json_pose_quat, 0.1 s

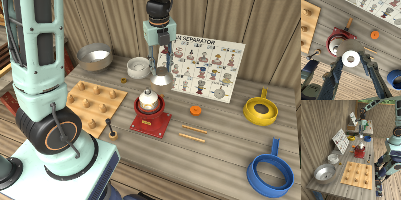R 442 -116 325, 1 0 -100, 63 -78 1, 47. Base. Camera -133 -340 815, 61 30 -73, 37 -92 -7
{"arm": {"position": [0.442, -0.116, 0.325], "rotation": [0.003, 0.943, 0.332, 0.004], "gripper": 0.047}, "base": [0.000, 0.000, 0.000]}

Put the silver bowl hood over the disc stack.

{"arm": {"position": [0.422, -0.079, 0.332], "rotation": [-0.001, 0.943, 0.332, 0.000], "gripper": 0.035}}
